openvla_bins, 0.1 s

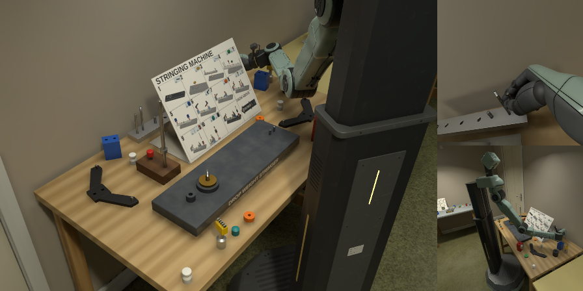R -22 -276 1762, -71 70 -7, -58 -52 63, 0, tips 19 49 148, 31 59 149, 8 62 150, -13 51 67. Base. Camera 895, 1 -81 -59

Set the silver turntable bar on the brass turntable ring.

131 126 131 129 129 126 0 128 128 128 128 128 128 128 128 128 128 128 128 128 128 128
